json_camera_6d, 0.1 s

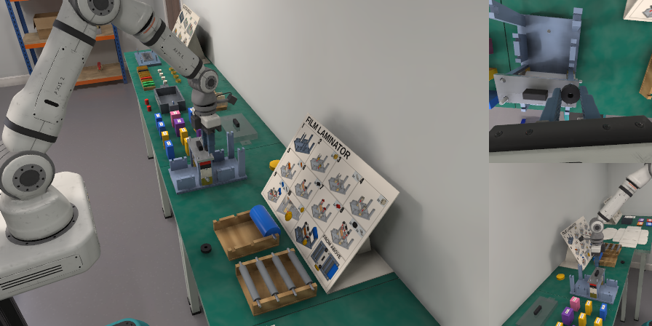R -113 -52 1258, 3 84 55, 49 47 -74, 28. Base. Camera 789, -3 -84 -55
{"arm": {"position": [-0.113, -0.052, 1.258], "rotation": [0.871, -0.287, 0.399, 0.491, 0.466, -0.736], "gripper": 0.028}, "base": [0.000, 0.000, 0.000]}

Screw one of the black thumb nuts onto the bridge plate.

{"arm": {"position": [-0.112, -0.050, 1.259], "rotation": [0.866, -0.291, 0.406, 0.499, 0.463, -0.733], "gripper": 0.019}, "base": [0.000, 0.000, 0.000]}
